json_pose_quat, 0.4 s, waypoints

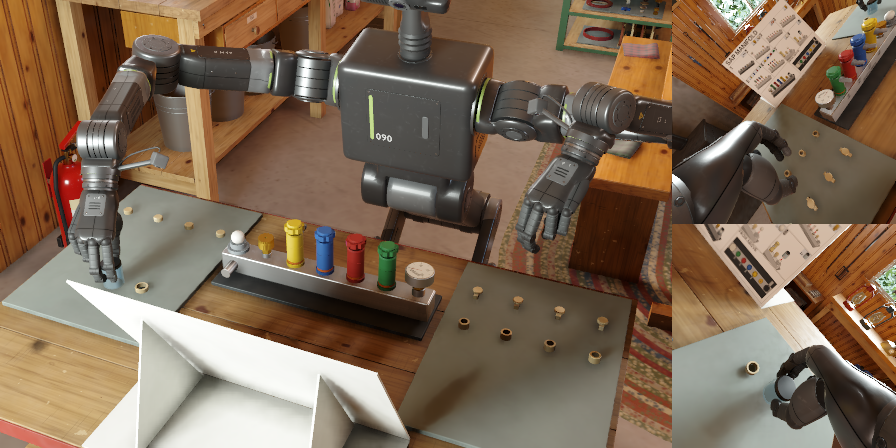R 635 -355 43, 0 0 -100, 94 34 0, 29, tips 15 26 124, 24 69 125, 6 69 125, -10 40 60, -21 40 54. L 439 335 163, 0 0 -100, -93 38 0, 29, tips 15 -25 124, 23 -68 125, 6 -69 125, -10 -40 66, -22 -39 60. Base. Camera 1540 442 896, -77 -32 -56, -38 92 0
{"right": {"position": [0.635, -0.355, 0.043], "rotation": [0.001, 0.575, 0.818, 0.001], "gripper": 0.029, "thumb": [0.015, 0.026, 0.124], "index": [0.024, 0.069, 0.125], "middle": [0.006, 0.069, 0.125], "ring": [-0.010, 0.040, 0.060], "little": [-0.021, 0.040, 0.054]}, "left": {"position": [0.439, 0.335, 0.163], "rotation": [0.000, -0.557, 0.830, 0.000], "gripper": 0.029, "thumb": [0.015, -0.025, 0.124], "index": [0.023, -0.068, 0.125], "middle": [0.006, -0.069, 0.125], "ring": [-0.010, -0.040, 0.066], "little": [-0.022, -0.039, 0.060]}, "base": [0.000, 0.000, 0.000]}

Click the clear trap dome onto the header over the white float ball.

{"right": {"position": [0.634, -0.353, 0.053], "rotation": [0.001, 0.575, 0.818, -0.002], "gripper": 0.014, "thumb": [0.017, 0.048, 0.117], "index": [0.022, 0.057, 0.122], "middle": [0.005, 0.058, 0.121], "ring": [-0.010, 0.041, 0.057], "little": [-0.021, 0.040, 0.052]}, "left": {"position": [0.440, 0.336, 0.163], "rotation": [0.002, -0.556, 0.831, 0.002], "gripper": 0.028, "middle": [0.006, -0.068, 0.125], "ring": [-0.010, -0.041, 0.066], "little": [-0.021, -0.039, 0.060]}, "base": [0.000, 0.001, 0.000]}
